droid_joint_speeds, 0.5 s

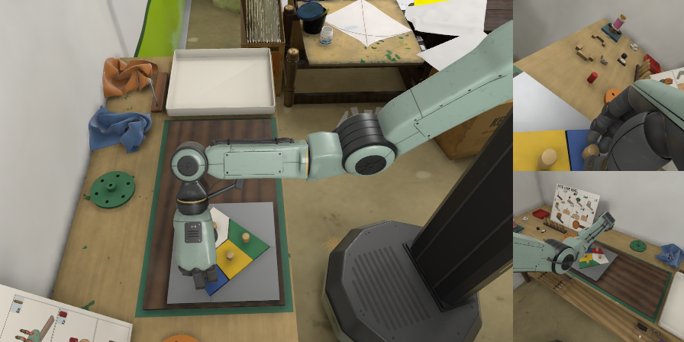R joints 14 38 54 39 -90 -89, 701 -17 60, 2 2 -100, 25 97 3, 13, tips 18 39 148, 31 72 150, 8 71 150, -13 51 68. Torso joints 655. Camera 695 332 876, -17 -57 -80, -96 29 0

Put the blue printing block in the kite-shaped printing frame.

[0.22, -0.22, 0.65, 0.20, 0.04, 0.35, 0.58, 0.001, -0.034, 0.000, 0.000, 0.035, 0.000, 0.000, 0.037, 0.000, 0.000, -0.004, 0.020, 0.000]
